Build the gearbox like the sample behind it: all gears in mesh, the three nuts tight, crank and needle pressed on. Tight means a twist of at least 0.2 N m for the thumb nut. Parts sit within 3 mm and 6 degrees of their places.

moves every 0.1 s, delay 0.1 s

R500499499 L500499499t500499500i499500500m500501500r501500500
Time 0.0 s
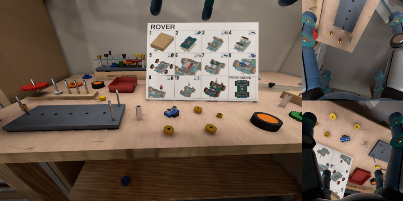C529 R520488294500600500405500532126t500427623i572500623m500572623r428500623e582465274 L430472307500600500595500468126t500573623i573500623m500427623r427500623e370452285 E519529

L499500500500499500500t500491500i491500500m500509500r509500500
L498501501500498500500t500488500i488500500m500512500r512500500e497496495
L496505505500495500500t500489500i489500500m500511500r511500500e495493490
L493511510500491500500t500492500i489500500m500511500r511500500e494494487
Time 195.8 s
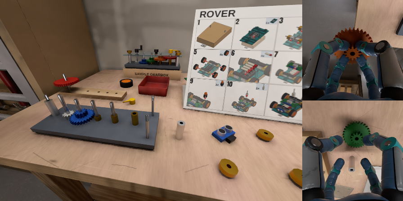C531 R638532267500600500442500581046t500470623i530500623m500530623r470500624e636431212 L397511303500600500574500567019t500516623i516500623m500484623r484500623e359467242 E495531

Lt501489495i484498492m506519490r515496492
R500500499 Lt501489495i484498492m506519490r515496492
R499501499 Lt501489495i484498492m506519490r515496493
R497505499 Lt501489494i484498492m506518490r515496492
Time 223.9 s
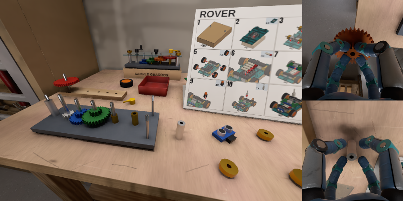C531 R641540283500600500441500581032t500478623i523500623m500523623r478500623e643441226 L397511303500600500574500567014t500514621i514500622m500486622r485500622e359467242 E495531

Rt500505500i495500500m500495500r505500500
Rt500505500i495500500m500495500r505500500
Rt500505500i495500500m500495500r505500500
Rt500505500i495500500m500495500r505500500
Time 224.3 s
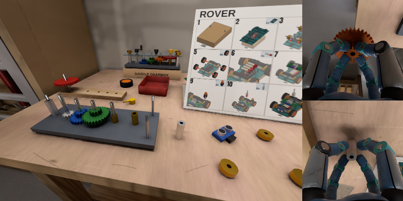C531 R641540283500600500441500581020t500484623i517500623m500517623r483500623e643441226 L397511303500600500574500567014t500514621i514500622m500486622r485500622e359467242 E495531

Rt500505500i495500500m500495500r506500500
Rt500505500i495500500m500494500r506500500
Rt500500499m500499500r501500500
Rt500505497i493500496m500492496r508500496
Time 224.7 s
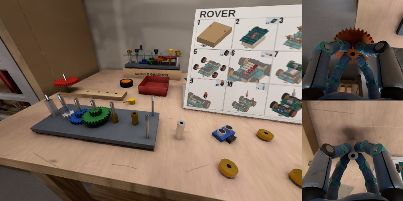C531 R641540283500600500441500581012t500488624i513500624m500514624r487500624e643441226 L397511303500600500574500567014t500514621i514500622m500486622r485500622e359467242 E495531

Rt500509494i487500492m500486491r514500491
Rt500512493i483500489m500482489r518500488
Rt500508496i489500494m500488493r513500493
Rr512500494
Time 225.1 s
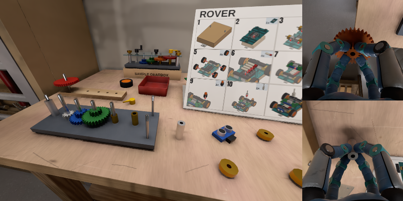C531 R641540283500600500441500581010t500489623i511500623m500512623r488500623e643441226 L397511303500600500574500567014t500514621i514500622m500486622r485500622e359467242 E495531

Rm500488494
hold
hold
L503498499
L507498499
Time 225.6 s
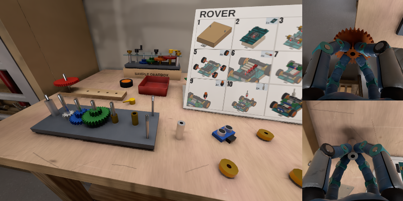C531 R641540283500600500441500581010t500489623i511500623m500512623r488500623e643441226 L397511303500600500574500567014t500514621i514500622m500486622r485500622e359467242 E495531

L513499498
L520499498
L528499499
R500499500 L533499499500501500500
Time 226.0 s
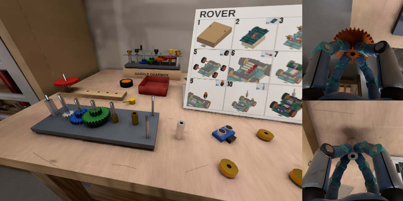C531 R641540283500600500441500581010t500489623i511500623m500512623r488500623e643441226 L402512303499600500574500567014t500514621i514500622m500486622r485500622e360468245 E495531

L536500499
L536500499
L537500499
L537499499
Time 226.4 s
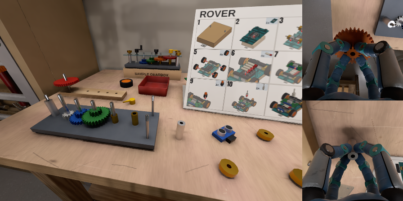C531 R641540283500600500441500581010t500489623i511500623m500512623r488500623e643441227 L417512303499600500575500567014t500514621i514500622m500486622r485500622e365471254 E495531

L537500499500501500500
L537502499
L537502498e520495523
L536501498e520491521
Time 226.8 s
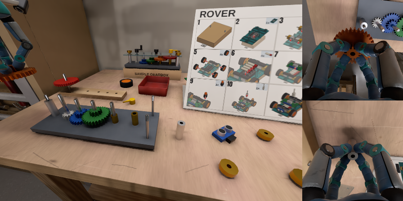C531 R641540283500600500441500581010t500489623i511500623m500512623r488500623e643441227 L434513302499600500575501566014t500514621i514500622m500486622r485500622e374474266 E495531

L536500497500501499500t500491495i485500491m500516491r516500491
L536500497t500492496i487500492m500515492r515500492
L535500497
L535498496501500500500
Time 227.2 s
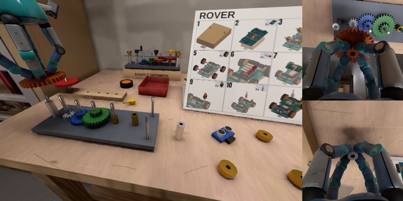C531 R641541283500600500441500581010t500489623i511500623m500512623r488500623e643442227 L450515301500600500576500565014t500514621i514500622m500486622r485500622e383474275 E495531

L533500496
L529501498500501500500
L525501499
L522501498
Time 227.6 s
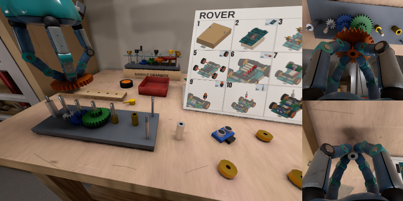C531 R641541283500600500441500581010t500489623i511500623m500512623r488500623e643442227 L464516300499600500576500565014t500514621i514500622m500487622r485500622e395475283 E495531

L519502497
L518503497
L517503498
L515504498
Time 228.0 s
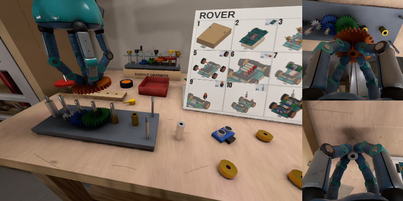C531 R641541283500600500441500581010t500489623i511500623m500512623r488500623e643442227 L473518300499600500576500565014t500514621i514500622m500487622r485500622e403476286 E495531

L513504498
L511504498
L506505499
L503506499
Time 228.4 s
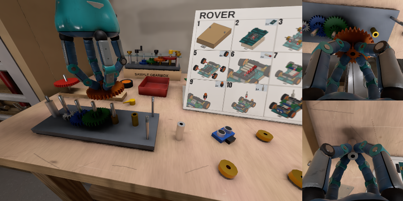C531 R641541283500600500441500581010t500489623i511500623m500512623r488500623e643442227 L479520299500600500576500565014t500514621i514500622m500487622r485500622e408477288 E495531

L500507499
Ri489499494m499488494r513499493 L500507499
L500506500
L500504500
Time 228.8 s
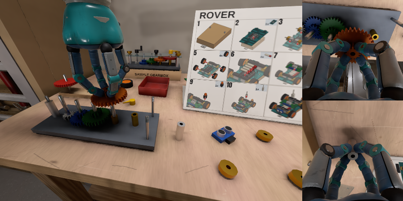C531 R641541283500600500441500581010t500489623i511500623m500512623r488500623e643442227 L479524299500600500576500565014t500514621i514500622m500487622r485500622e408479288 E495531

L500502499
Ri489499494m499488494r513499493
Ri489499494m499488494r513499493
Ri489499494m499488494r513499493
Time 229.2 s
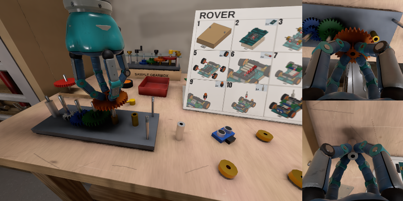C531 R641541283500600500441500581010t500489623i511500623m500512623r488500623e643442227 L479525299500600500576500565014t500514621i515500622m500487622r485500622e408480288 E495531

Ri489499494m499488494r513499493
Ri489499494m499488494r513499493
Ri489499494m499488494r513499493 L500499500
Ri489499494m499488494r513499493 L500499500500500501500
Ri489499494m499488494r513499493 L500499500499500501500
Ri489499494m499488494r513499493 L500500500498499502500
Ri490499494m499488494r513499493 L500501500497499503500
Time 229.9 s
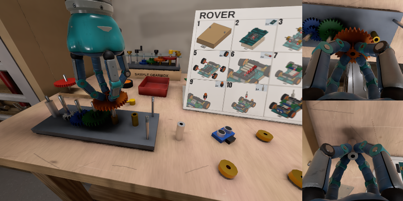C531 R641541283500600500441500581010t500489623i511500623m500512623r488500623e643442227 L479526299498600499576502565014t500514621i515500622m500487622r485500622e409480288 E495531

Ri490499494m499488494r513499493 L500500501
Ri490499495m499488494r513499493 L500499501499500501500
Ri490499495m499488494r513499493 L500499500499500501500
Ri490499495m499488494r513499493 L500498499
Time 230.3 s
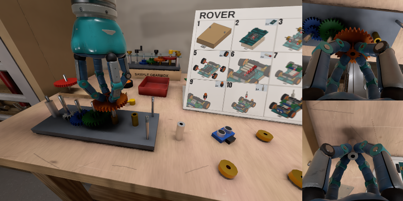C531 R641541283500600500441500581010t500489623i512500623m500512623r488500623e643442227 L479527300496600496575506565014t500514621i515500622m500487622r485500622e410480289 E495531

Ri489499495m499488494r513499493
Ri489499495m499488494r513499493
Ri489499495m499488494r513499493
Ri489499494m498488494r513499493
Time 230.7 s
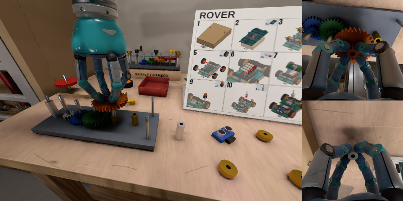C531 R641541283500600500441500581010t500489623i512500623m500512623r488500623e643442227 L479527300495600496575507565014t500514621i515500622m500487622r485500622e411480289 E495531

Ri489499494m498488494r513499493
Ri489499494m498488494r513499493 L500499499
Ri490499495m498488494r513499493
Ri490499495m498488494r513499493 L501500499
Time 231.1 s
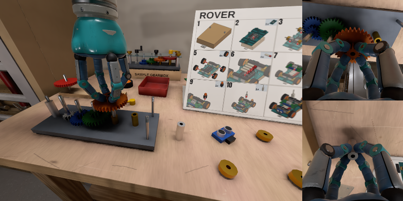C531 R641541283500600500441500581010t500489623i512500623m500512623r488500623e643442227 L479527300495600496575506565014t500514621i515500622m500487622r485500622e411480289 E495531

Ri490499495m498488494r513499493 L501500499
Ri490498495m498488494r513499493 L500501499
Ri490498495m498488494r513499493 L500501499
Ri490498495m498488494r513498493 L500501499
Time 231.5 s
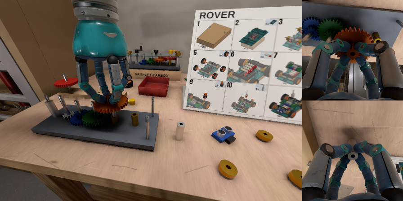C531 R641541283500600500441500581010t500489623i512500623m500512623r488500623e643442227 L479528299495600496575507565014t500514621i515500622m500487622r485500622e411481289 E495531

Ri490498495m498489494r513498493
Ri490498495m498489494r513498493 L500500500
Ri490498495m498489494r513498493 L500500500
Ri490498495m498489494r513498493
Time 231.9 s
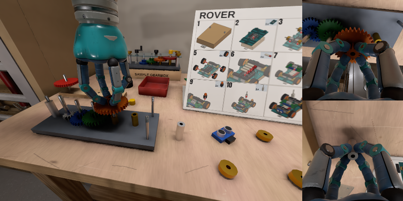C531 R641541283500600500441500581010t500489623i512500623m500512623r488500623e643442227 L479529300495600496575507565014t500514621i515500622m500487622r485500622e411481289 E495531

Ri490498495m498489494r513498493 L499499499
Ri490498494m498489494r513498492
Ri490498494m498489494r513498492
Ri489498494m498489494r513498493
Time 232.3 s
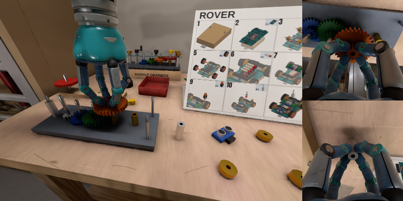C531 R641541283500600500441500581010t500489623i512500623m500512623r488500623e643442227 L479529299495600496575507565014t500514621i515500622m500487622r485500622e411481289 E495531

Ri489498495m498489494r513498493
Ri490498495m498489494r513498493
Ri489498495m498489495r513498493 L500499500
Ri489498494m498489494r513498493 L500501500
Ri489498494m498489494r513498493 L500503499
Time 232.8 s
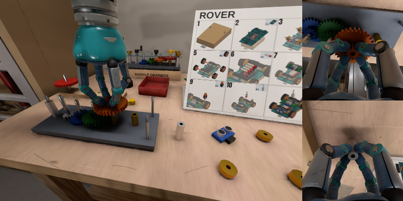C531 R641541283500600500441500581010t500489623i512500623m500512623r488500623e643442227 L479529300495600496575506565014t500514621i515500622m500487622r485500622e411481289 E495531

Ri489498494m498489494r513498493 L500505498
Ri489498495m498489495r513498494 L501505499
Ri490498495m498489495r513498494 L501504500
Ri490498495m498489495r513498493 L500503500
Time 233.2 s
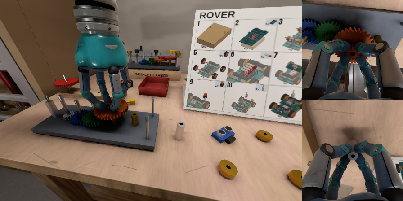C531 R641541283500600500441500581010t500489623i512500623m500513623r488500623e643442227 L479532299495600496575506565014t500514621i515500622m500487622r485500622e411483288 E495531

Ri489498495m498488494r513498493 L499501499
Ri489498495m498488494r513498493
Ri489498494m498489494r513498493 L500499499
Ri489498494m498489494r513498493
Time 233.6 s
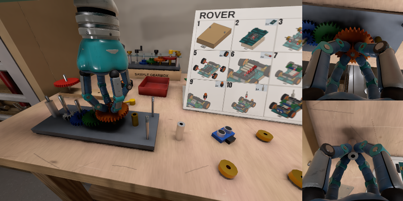C531 R641541283500600500441500581010t500489623i512500623m500513623r488500623e643442227 L479533299495600496575506565014t500514621i515500622m500487622r485500622e411484288 E495531

Ri489498494m499489494r513498493
Ri489498495m498489495r513498493
Ri489498495m498489495r513498493
Ri489498495m498489495r513498493
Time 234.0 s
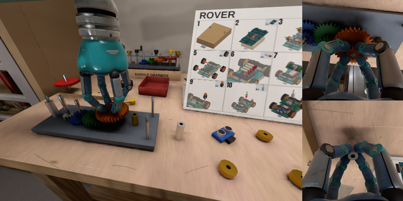C531 R641541283500600500441500581010t500489623i512500623m500513623r488500623e643442227 L479533299495600496575506565014t500514621i515500622m500487622r485500622e411484288 E495531

Ri489498494m499488494r513498493 L500499500500499500500
Ri489498494m499488494r513498493 L500500500
Ri489498494m499489494r513498493 L501501499
Ri489498494m498489494r513498493 L501501499
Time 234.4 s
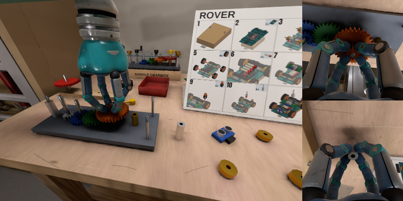C531 R641541283500600500441500581010t500489623i512500623m500513623r488500623e643442227 L479534300495600496575507566014t500514621i515500622m500487622r485500622e411484288 E495531

Ri489498494m498489494r513498493
Ri489498494m498489494r513498493 L500500500
Ri489498494m498489494r513498493 L500499499
Ri489498494m498489494r513498493
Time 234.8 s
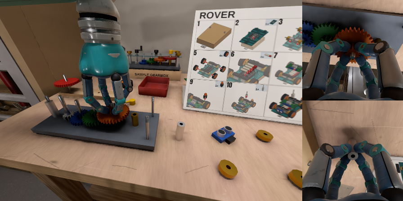C531 R641541283500600500441500581010t500489623i512500623m500513623r488500623e643442227 L479535300495600496575507566014t500514621i515500622m500487622r485500622e411484288 E495531

Ri489498494m498489495r513498493 L500498499
Ri489498494m498489495r513498493
Ri489498495m498489495r513498493
Ri489498494m498489494r513498493
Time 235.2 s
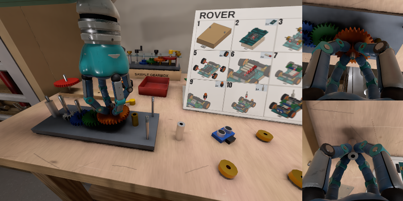C531 R641541283500600500441500581010t500489623i512500623m500513623r488500623e643442227 L479535299495600496575507566014t500514621i515500622m500487622r485500622e411485288 E495531

Ri489498494m498489494r513498493
Ri489498494m499489494r513498493
Ri489498494m498489494r513498493 L500499499
Ri489498494m498489494r513498493
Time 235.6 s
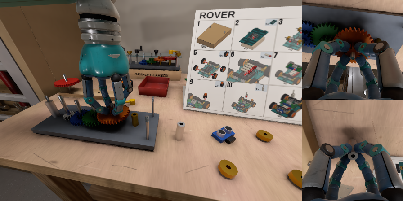C531 R641541283500600500441500581010t500489623i512500623m500513623r488500623e643442227 L479535299495600496575507566014t500514621i515500622m500487622r485500622e411485288 E495531

Ri489498494m498489495r513498493 L500500499
Ri489498494m498489495r513498493 L500500500
Ri489498494m498489495r513498493 L500500500
Ri489498494m498489494r513498493 L500500500
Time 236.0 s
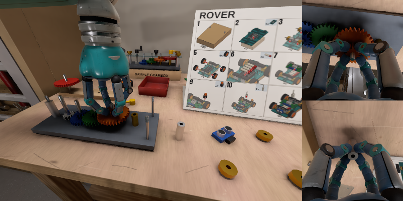C531 R641541283500600500441500581010t500489623i512500623m500513623r488500623e643442227 L479535299495600496575507566014t500514621i515500622m500487622r485500622e411485288 E495531

Ri489498494m498489494r513498493 L500500500
Ri489498494m498489494r513498493
Ri489498495m498489495r513498493
Ri489498495m498489495r513498493
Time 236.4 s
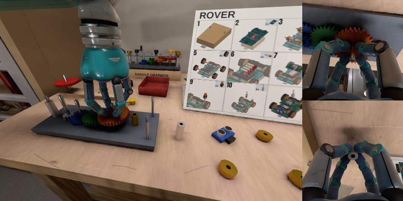C531 R641541283500600500441500581010t500489623i512500623m500513623r488500623e643442227 L479536300495600496575507566014t500514621i515500622m500487622r485500622e411485288 E495531

Ri489498495m498489495r513498493
Ri489498494m499489494r513498493
Ri489498494m499489494r513498493
Ri489498494m499489494r513498493 Lm500514492
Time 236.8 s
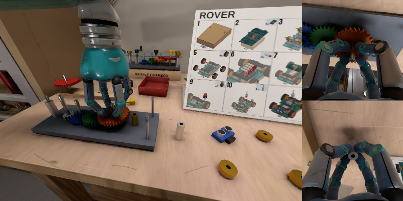C531 R641541283500600500441500581010t500489623i512500623m500513623r488500623e643442227 L479536300495600496575507566014t500514621i515500622m500487622r485500622e411485288 E495531

Ri489498494m499489495r513498493 Lt500497498i492500496m500508495r509500495
Ri489498494m499489495r513498493 Lt500506500i503500499m500496499r497500499
Ri489498494m499489495r513498493 Lt500512502i511500501m500488501r489500501
Ri489498494m499489494r513498493 Lt500513502i513500502m500486502r487500502
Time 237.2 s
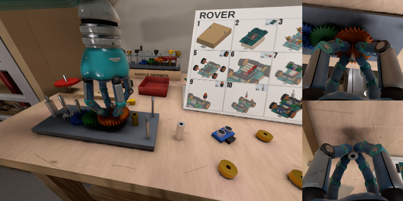C531 R641541283500600500441500581010t500489623i512500623m500513623r488500623e643442227 L479536300495600496575507566018t500516621i515500621m500485621r485500621e411485288 E495531

Ri489498494m499489494r513498493 Lt500510502
Ri489498494m499489494r513498493 L500499499i505500501m500495501r495500501
Ri489498494m499489494r513498493 Lt500503500r498500500
Ri489498494m499489495r513498493 Lt500502500
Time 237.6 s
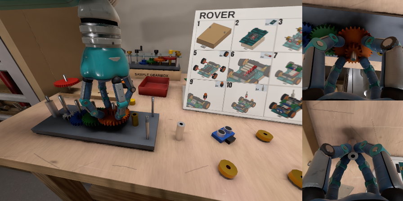C531 R641541283500600500441500581010t500489623i512500623m500513623r488500623e643442227 L479536300495600496575506566041t500528623i526500623m500474623r474500623e411485288 E495531

Ri489498494m499489495r513498493 Lr499500500
Ri489498494m499489495r513498493 Li502500500
Ri489498494m499489494r513498493 L500496499
Ri489498494m499489494r513498493 L500492499t500500501
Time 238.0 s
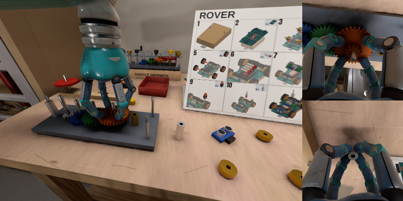C531 R641541283500600500441500581010t500489623i512500623m500513623r488500623e643442227 L479536300495600496575506566042t500529623i527500623m500473623r473500623e411485288 E495531

Ri489498494m499489494r513498493 L500486500t500499500i500500501
Ri489498494m499489494r513498492 L501482499t500498500i499500500
Ri489498494m499489494r513498492 L501480499
Ri489498494m499489495r513498493 L500479499
